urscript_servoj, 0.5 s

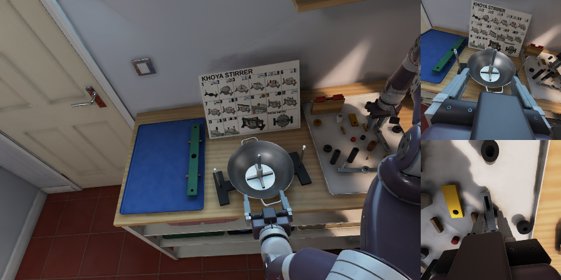R joints 99 77 7 75 0 21 -28, -11 -632 21, 0 0 -100, -94 -33 0, 29. L joints -26 11 85 69 -51 -57 11, 380 -131 228, 29 -87 -40, -95 -32 0, 94. Torso joints 907. Base. Camera 338 150 937, 29 -52 -80, -95 -27 -18
servoj([1.7298, 1.3523, 0.1189, 1.3022, -0.0007, 0.3655, -0.4926]) # right
rq_move(177) # right
servoj([-0.4515, 0.1977, 1.4914, 1.2111, -0.8907, -0.9990, 0.2004]) # left
rq_move(0) # left
set_torso([0.907])
set_base([0.000, 0.000, 0.0000])

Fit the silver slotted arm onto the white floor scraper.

servoj([1.7299, 1.3620, 0.1190, 1.2931, -0.0010, 0.3627, -0.4924]) # right
set_base([0.000, 0.000, -0.0001])
